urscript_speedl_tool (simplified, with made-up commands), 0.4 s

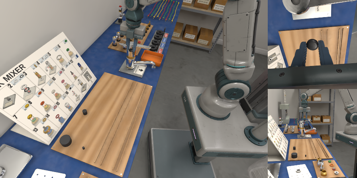R 24 439 665, 0 100 -1, 95 0 -31, 23. Camera 641, 6 75 66, 100 -9 0

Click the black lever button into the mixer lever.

speedl(in_tool([0.177, -0.049, -0.018, 0.00, 0.00, 0.00]), a=5)
rq_move(222)
